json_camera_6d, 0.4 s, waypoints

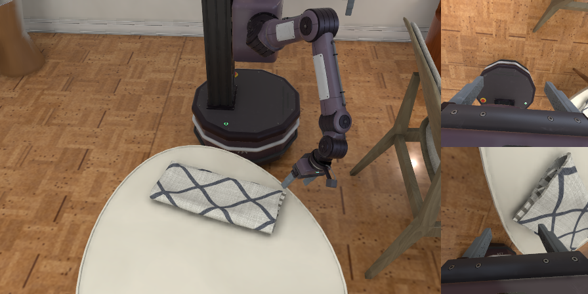R 251 119 1351, -39 57 72, -86 6 -51, 83. L 469 -530 1508, 3 70 72, -11 72 -69, 110. Camera 1489, -3 -70 -71
{"right": {"position": [0.251, 0.119, 1.351], "rotation": [0.335, 0.819, -0.466, -0.858, 0.061, -0.510], "gripper": 0.083}, "left": {"position": [0.469, -0.530, 1.508], "rotation": [0.994, 0.055, -0.099, -0.108, 0.715, -0.691], "gripper": 0.110}}

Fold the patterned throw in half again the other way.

{"right": {"position": [0.257, 0.116, 1.358], "rotation": [0.570, 0.764, -0.302, -0.709, 0.271, -0.651], "gripper": 0.089}, "left": {"position": [0.469, -0.530, 1.508], "rotation": [0.994, 0.054, -0.098, -0.107, 0.715, -0.691], "gripper": 0.110}}
